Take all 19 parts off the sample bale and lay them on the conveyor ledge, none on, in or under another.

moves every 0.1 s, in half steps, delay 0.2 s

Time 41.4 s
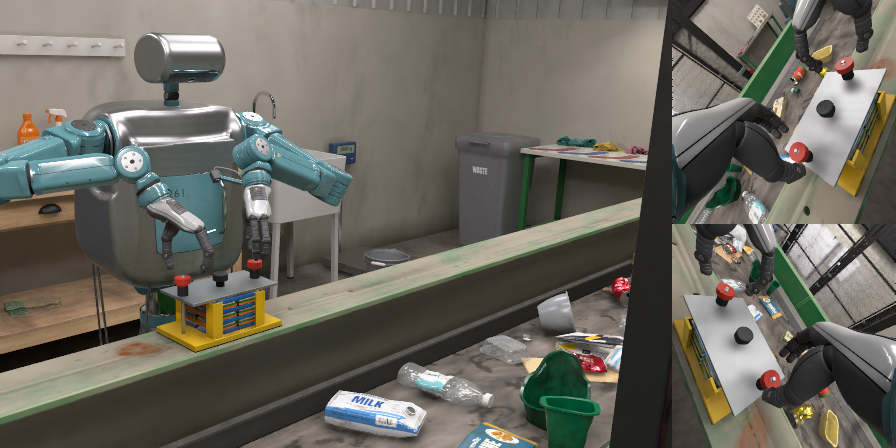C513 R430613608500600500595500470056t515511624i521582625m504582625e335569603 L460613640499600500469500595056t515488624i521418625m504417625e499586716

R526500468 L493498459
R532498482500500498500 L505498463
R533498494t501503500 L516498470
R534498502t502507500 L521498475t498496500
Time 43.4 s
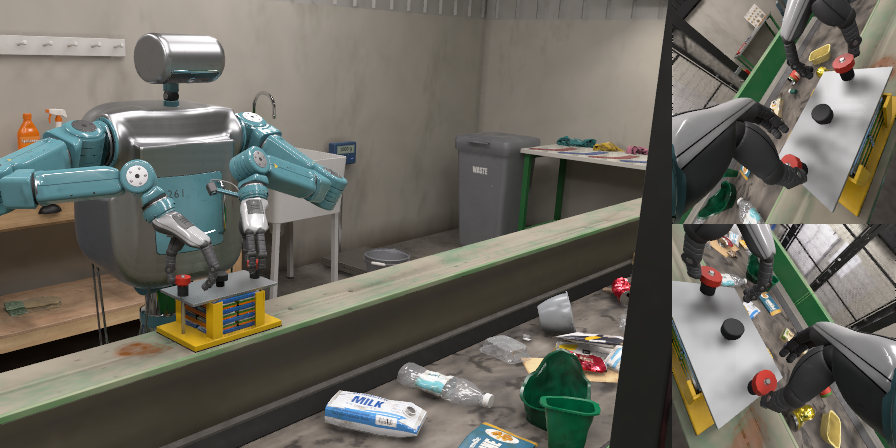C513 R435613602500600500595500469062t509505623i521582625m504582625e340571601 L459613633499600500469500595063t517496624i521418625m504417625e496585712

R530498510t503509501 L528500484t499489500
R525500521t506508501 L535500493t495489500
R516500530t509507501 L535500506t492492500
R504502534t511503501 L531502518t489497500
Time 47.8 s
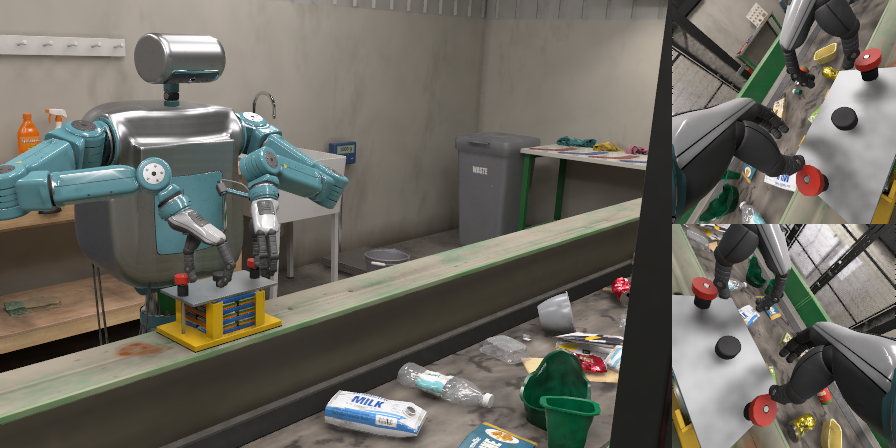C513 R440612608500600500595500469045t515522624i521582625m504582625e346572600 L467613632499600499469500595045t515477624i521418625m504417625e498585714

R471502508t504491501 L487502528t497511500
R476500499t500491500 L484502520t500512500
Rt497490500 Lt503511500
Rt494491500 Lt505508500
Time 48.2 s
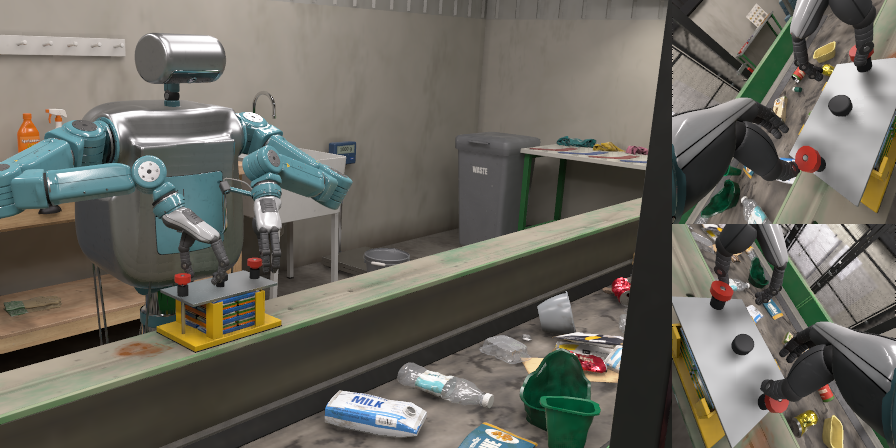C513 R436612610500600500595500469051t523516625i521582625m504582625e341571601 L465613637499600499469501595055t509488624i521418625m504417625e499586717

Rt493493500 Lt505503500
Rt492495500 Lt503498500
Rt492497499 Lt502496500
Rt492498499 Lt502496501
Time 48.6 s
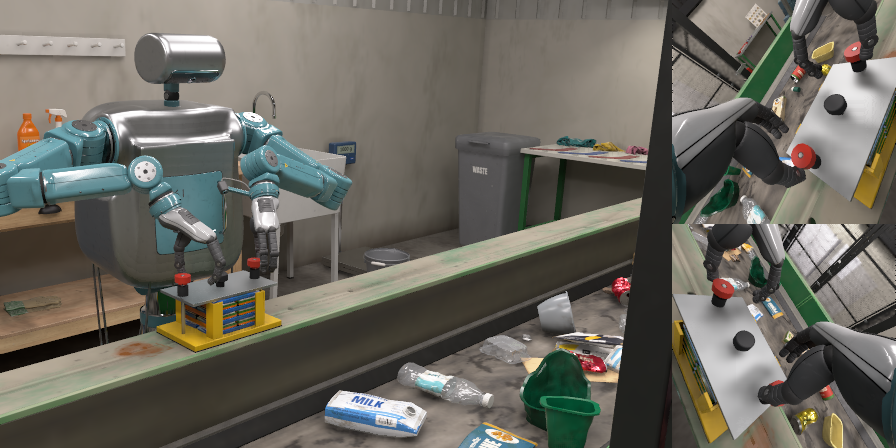C513 R436613610500600500595500469058t519509625i521582625m504582625e341571601 L465613637499600499469500595060t513492624i521418625m504417625e499586717

Rt493500499 Lt502496501
Rt493501500 Lt503496501
Rt494503500 Lt503495500
Rt494504500 L498500498t503495500
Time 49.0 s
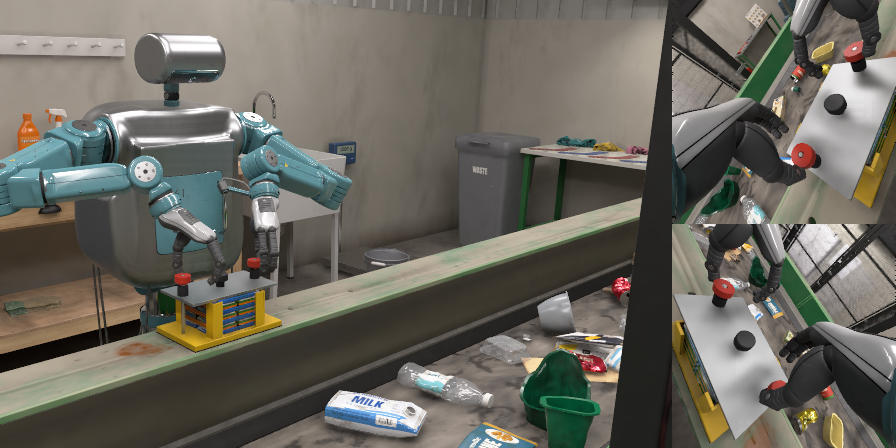C513 R435613610500600500595500469060t516507624i521582625m504582625e341571601 L465613637499600500469500595058t514491624i521418625m504417625e499586717

R493500489t495505500 L488500498e499494494
R485500480t495505500 L477500497t503495500
R490500471t495506499 L473500491
R500500466t495507499 L474500483t506495500
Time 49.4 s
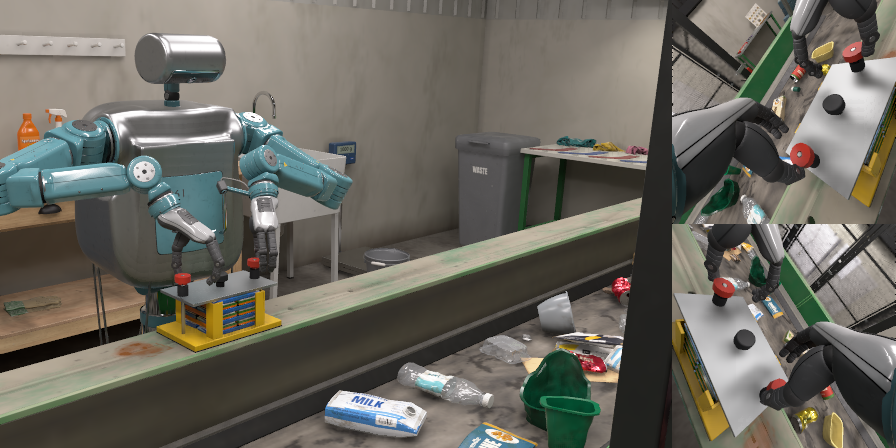C513 R434613609500600500595500469060t515507624i521582625m504582625e339571601 L464613637500600500469500595057t512490624i521418625m504417625e499585716

R512500468t495508499 L481500474
R521498475t497510500 L492500469t506491500
R529498486t500510500 L506500469
R530498498t503510500 L519500475t500491500
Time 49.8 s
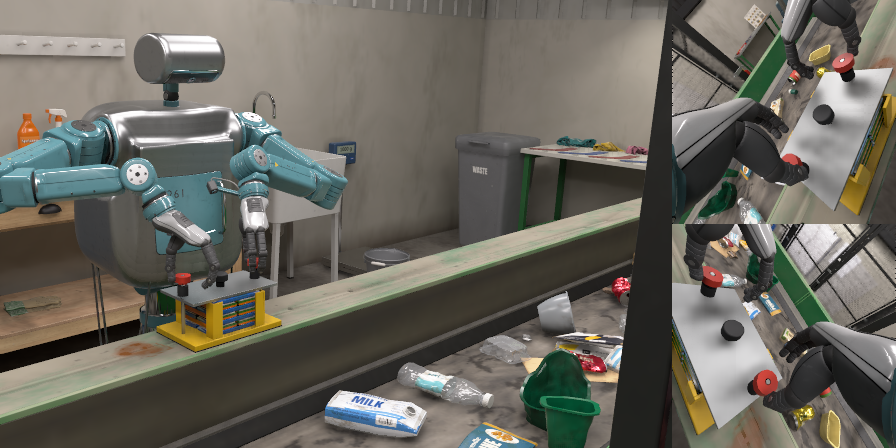C513 R435613603500600500595500469059t509508624i521582625m504582625e340571601 L459613633499600500469500595059t519492624i521418625m504417625e496585712

R530498512t505508500 L528500484t497492500
R525498521t507506501 L533500494t495495500
R516500528t509503501 L533502506t492498500
R504500534t509498501 L528504517t491502500
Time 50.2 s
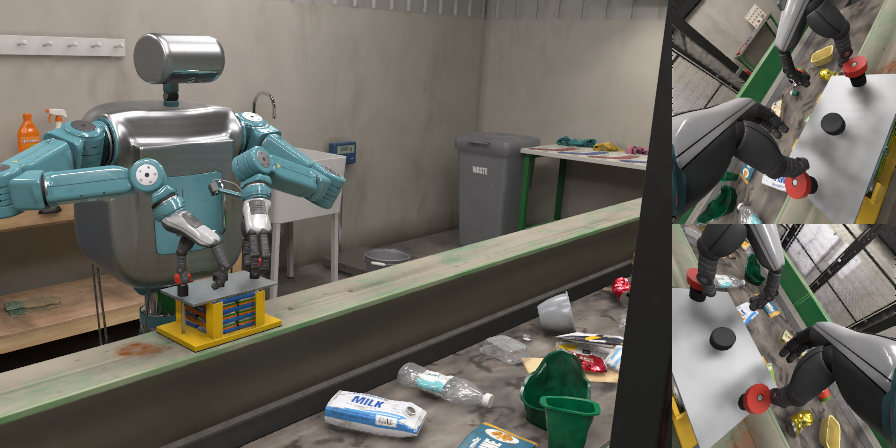C513 R440612604500600500595500469048t509519623i521582625m504582625e345572600 L464612629499600499469500595048t523480624i521418625m504417625e496584711

R492502531t509495501 L517504524t490506500
R483502524t507491501 L508504529t492510500
R473502513t504490501 L496502529t495513500
R470500504t501489500 L483500526t498513500
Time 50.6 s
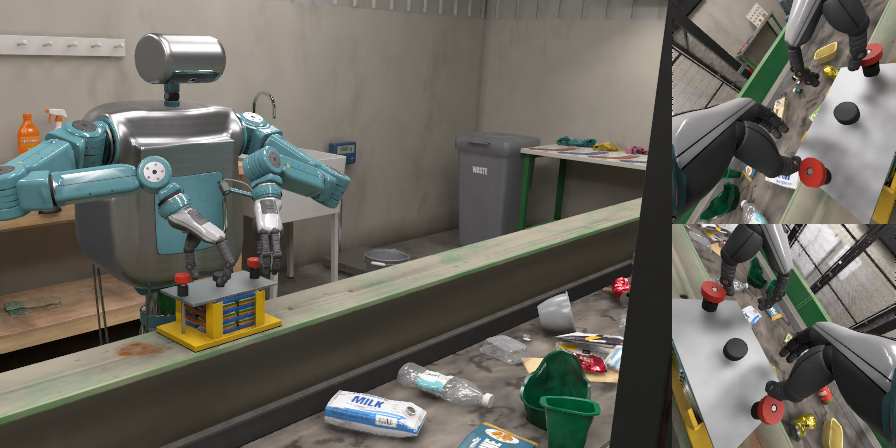C513 R439612609500600500595500469047t519521624i521582625m504582625e345572600 L467613633499600499469500595046t512479624i521418625m504417625e499585715

R473500491t498492500 L474500517t501510500
R479500480t496494500 L472500505t503507500
R491500473t495497500 L473500493t505504500
R500500470t495500500 L476502485t504501500
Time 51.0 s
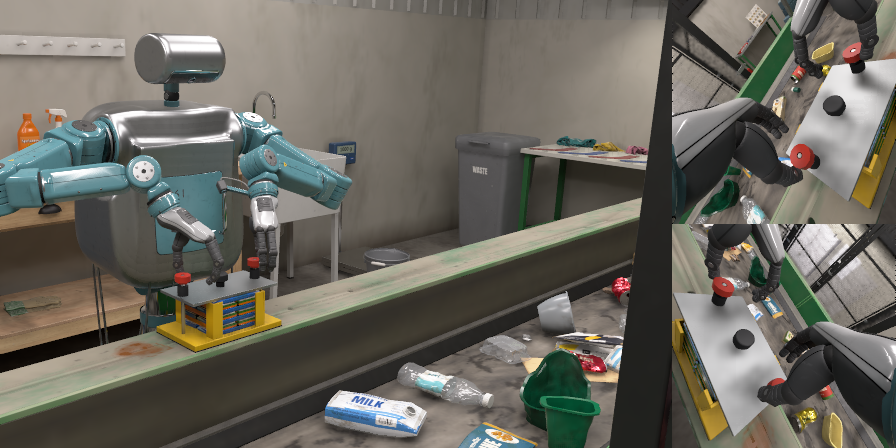C513 R433612607500600500595500469061t519506625i521582625m504582625e339571602 L462613637500600499469500595061t511494624i521418625m504417625e499586716

R511500474t496503500 L485500478t505497501
R520500481t497506500 L497500474t503496501
R527500491t499508500 L507498473t503493501
R530500500t502509500 L517500476t502490501
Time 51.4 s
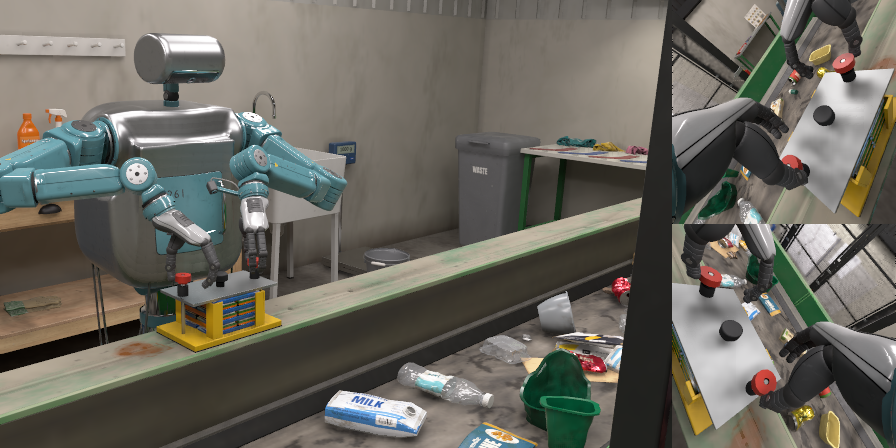C513 R435612603500600500595500469063t512504624i521582625m504582625e339571601 L459613633499600500469500595066t515498624i521418625m504417625e496586712

R528502513t505509500 L526500483t500487500
R523502523t507506500 L533502494t496486500e513490510
R516502530t509503501 L535502506t492489499
R504502534t509498501 L535502518t489492500
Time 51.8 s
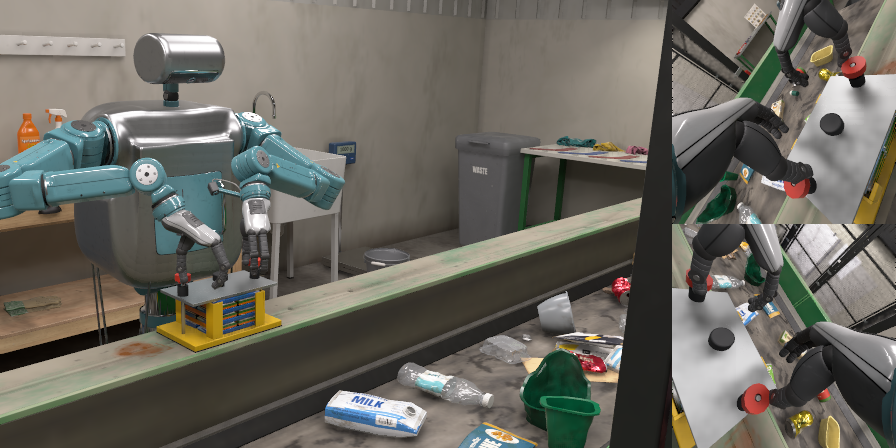C513 R440612603500600500595500469050t510517623i521582625m504582625e345572600 L462612629499600500469500595058t526490624i521418625m504417625e496584711

R492504531t507494501 L524502527t487500500
R481504525t503492501 L508504533t487507500
R475502511t500492500 L494504531t491511500
R472500502t499494500 L483504524t496512500
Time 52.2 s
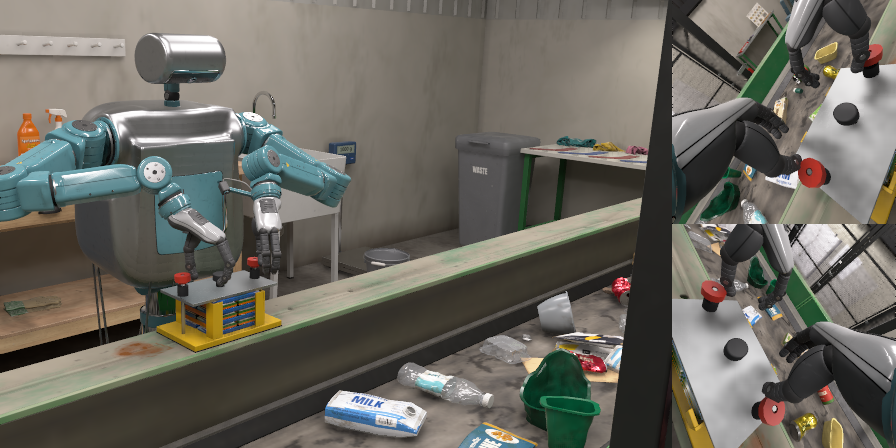C513 R439613609500600500595500469052t520515624i521582625m504582625e345572600 L467612633499600499469500595045t512477623i521418625m504417625e499584715

R474498489t497496500 L477502513t501510501
R479498480t496498500 L474502503t504507501
R489500475t495500500 L475500493t505504501
R498502472t495502500 L480500484t506501500
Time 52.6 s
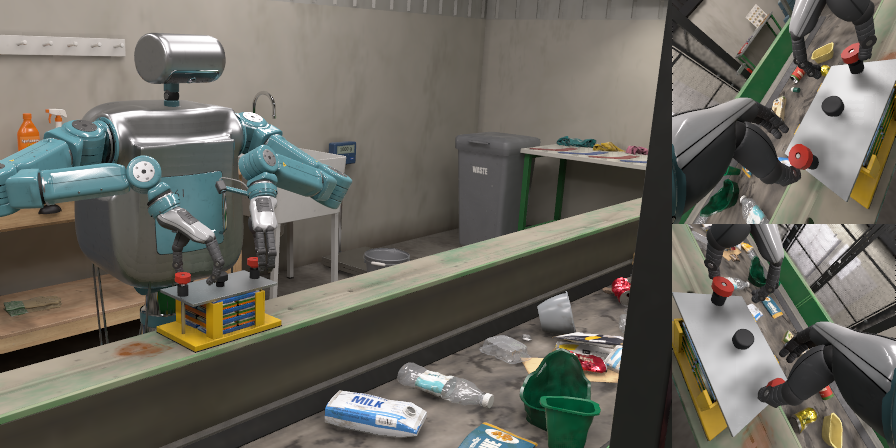C513 R434612608500600500595500469060t519507625i521582625m504582625e339571602 L463613637500600499469501595059t508491624i521418625m504417625e499586716

R511502472t496504500 L487500477t505498500
R521500477t497507500 L496502472t504496500
R529500488t500508500 L509500473t502493500
R532500500t502508500 L519500477t500493500
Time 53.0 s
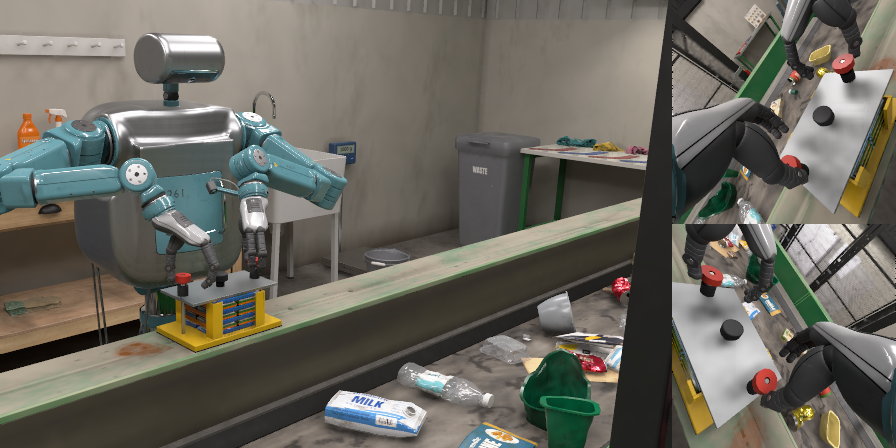C513 R435613603500600500595500469061t512506624i521582625m504582625e339571601 L459613633499600500469500595063t516495624i521418625m504417625e496585712

R530500514t504506500e531502494 L529500486t498493500
R523500523t506505500e526498495 L534502496t495494500
R514502530t508501500 L535502508t491496500
R502502534t508497501 L531504520t489501501
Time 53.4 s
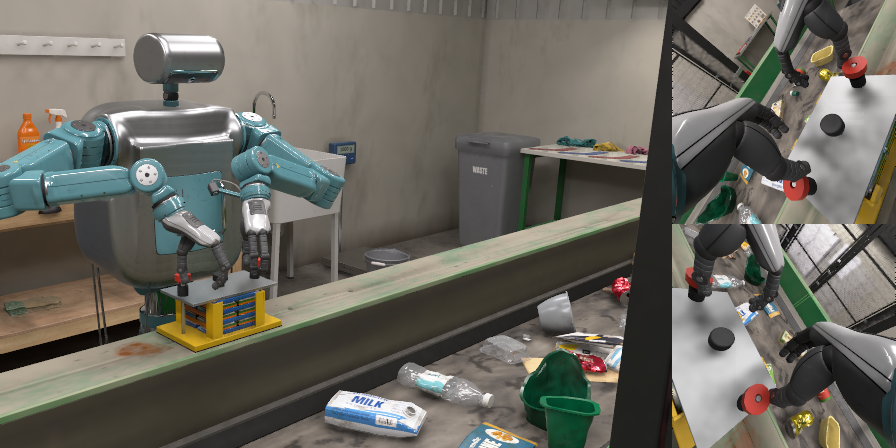C513 R440612603500600500595500469050t510517624i521582625m504582625e345571600 L463612629499600499469500595052t523485624i521418625m504417625e496584711

R490502530t506494501 L518504530t489507501
R481502523t503493501 L504504534t493510501
R472500516t500492500 L496500533t498510500
R467500512t498493500 L492498529t501508500
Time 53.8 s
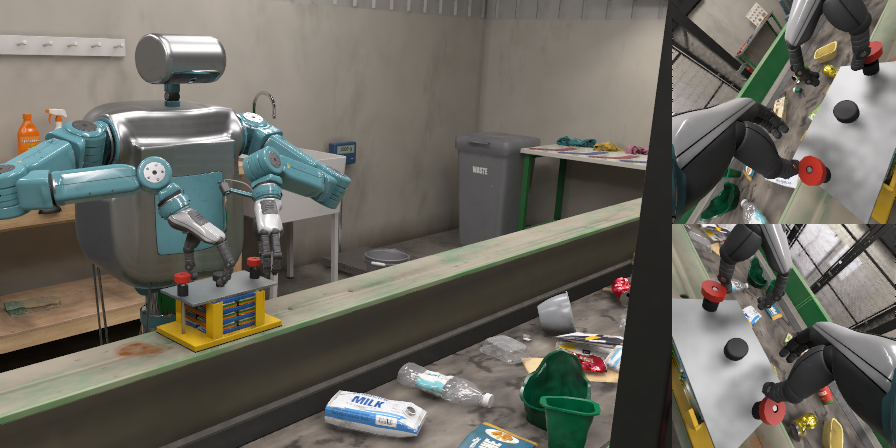C513 R439613609500600500595500469052t520515624i521582625m504582625e345571600 L467613634499600499469500595052t510484625i521418625m504417625e499585716

R477498509t497495500 L495498521t503505500
Rt496499500 Lt505500500
Rt497502500 Lt504498500
hold
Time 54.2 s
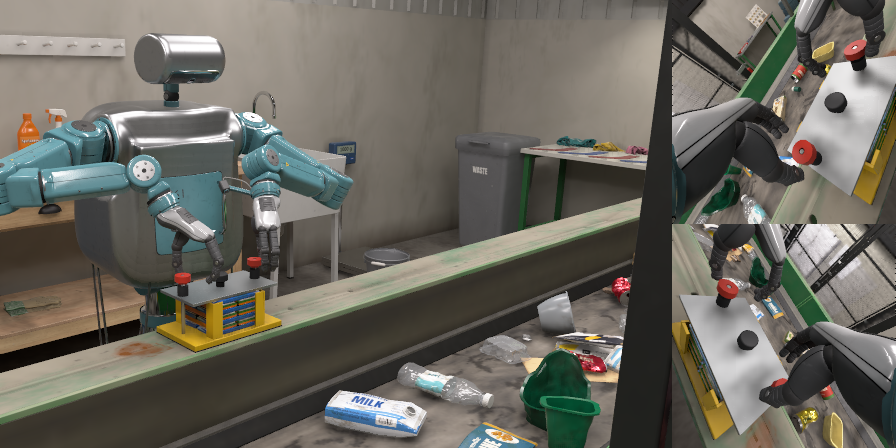C513 R434612611500600500595500469058t517509624i521582625m504582625e340571601 L466613638499600499469501595059t512491625i521418625m504417625e500586718

hold
R479502495t500505500i500495500m500495500 L481500510t501496500i500505500m500505500
R463502491t500510500i500489500m500490500 L464500521t501490500i500511500m500510500e495500495
R467502492t500512500i500488500m500489500 L466500516t501488500i500512500m500512500
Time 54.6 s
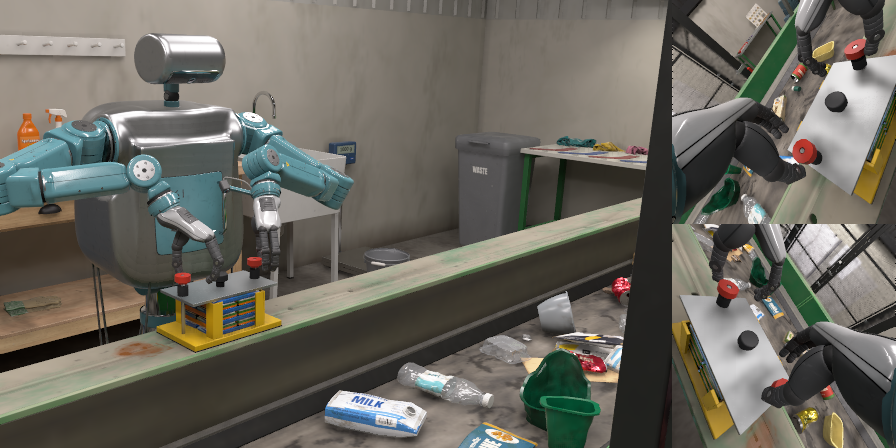C513 R432613610500600500595500469052t515513624i521580625m504580625e339570601 L464613639499600499469500595053t515488625i521420625m504420625e500586718

R485500496t500511500i500488500m500489500 L483500508t500489500i500512500m500511500
Rt500510500i500489500m500489500 L496502502t500490500i500511500m500511500
Rt500510500i500489500m500489500 Lt500490500i500511500m500511500
Ri500495500m500493500 Lt500489500i500499500m500506500
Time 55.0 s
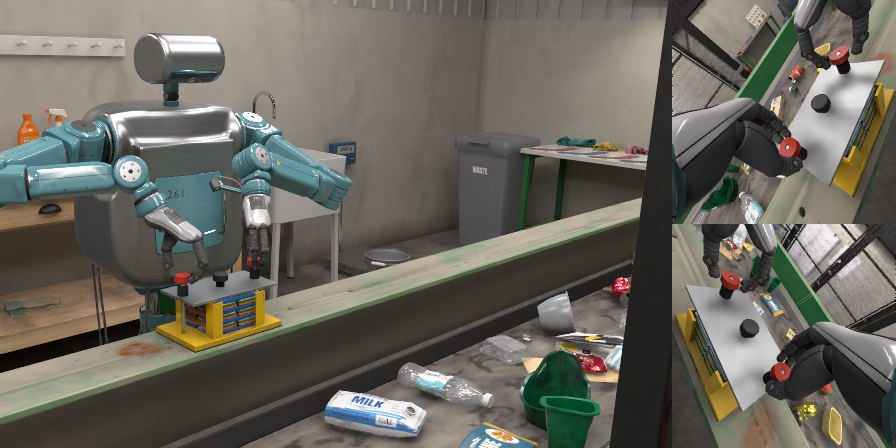C513 R429613610500600500595500469026t516525625i521565625m504567625e334569603 L460613641499600499469500595027t515475625i521434626m504434625e500587717

Rt500505498i500498499m500500499 Lt500498499i500502499m500499500
Rt501515495i499493496m500497497 Lt501489496i499508497m500502498
Rt502524491i499486494m500493496 Lt502481493i499517495m500507497
Rt502524492i499485495m500491497 Lt503474491i499520494m500509497
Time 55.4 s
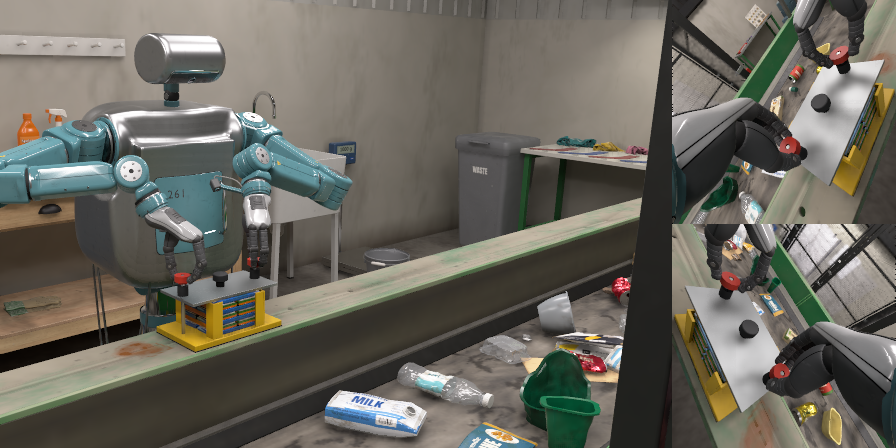C513 R429613610500600500595500469023t516527624i521564625m504567625e334569603 L460613641499600500469500595025t515474625i521433626m504435625e500586717

Rt501518494i499488496m501492497
Rt500517494i499486495m501491497
R498498498t500517494 L500498500
R498492498 L500494500
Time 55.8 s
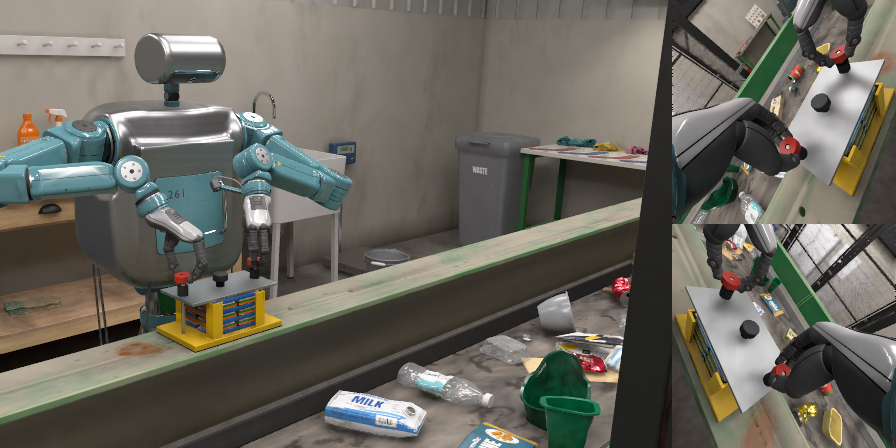C513 R429613610500600500595500469017t517532623i521562624m504565625e334569603 L460613641499600499469500595022t515473624i521435626m504437625e500586717

R498486498 L498488500
R498482498 L498484500
R498486496 L500486500
R498490498 L500492500
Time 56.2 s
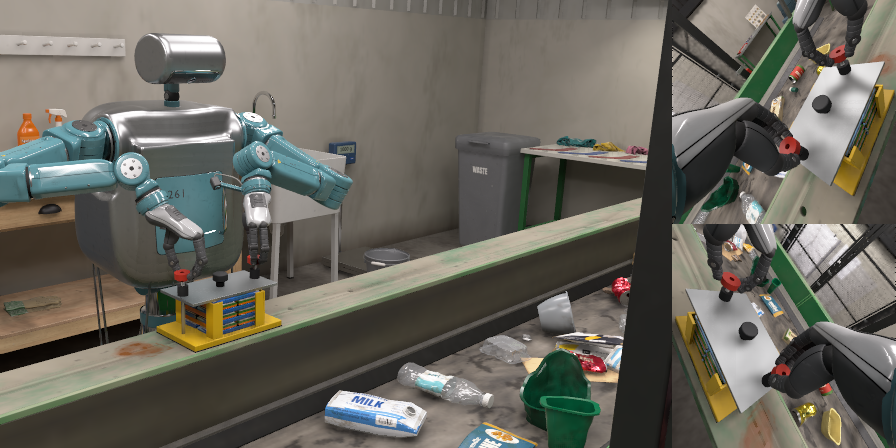C513 R429611610500600500595500469017t517532623i521561624m504566625e334568603 L460611641499600500469500595022t515473624i521435626m504437625e500585717

hold
hold
R497482490500502500500 L504484501500496502500
R493468479502508500500 L517472504499492504500
